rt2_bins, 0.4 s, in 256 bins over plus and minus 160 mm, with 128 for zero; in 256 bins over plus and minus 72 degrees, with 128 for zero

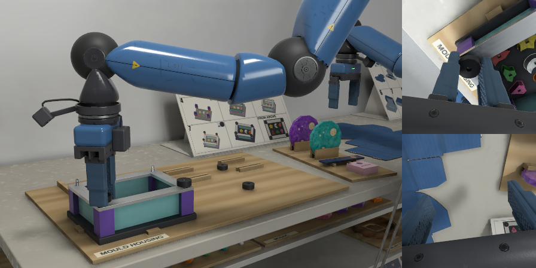R 485 -272 141, 0 0 -100, 0 100 0, 94. L 330 636 88, 0 0 -100, 68 -73 0, 27. Base. Camera -318 960 345, 75 -62 -21, -63 -77 1

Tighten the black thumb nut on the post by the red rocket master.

0 128 128 128 128 128 128 0 128 127 128 128 128 85 254 128 128 128
